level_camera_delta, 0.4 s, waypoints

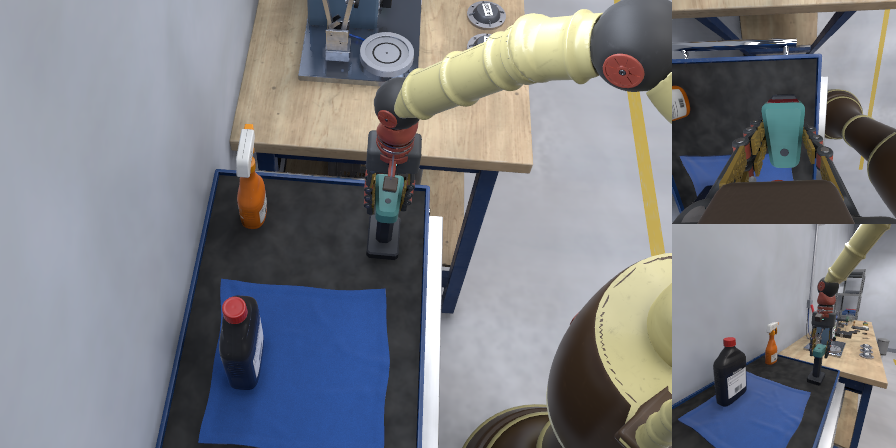R 109 1208 810, 0 100 0, 100 0 -8, 49. Camera 1344, 1 85 53, 100 -1 0

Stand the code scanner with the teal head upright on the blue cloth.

R500476500500500500491
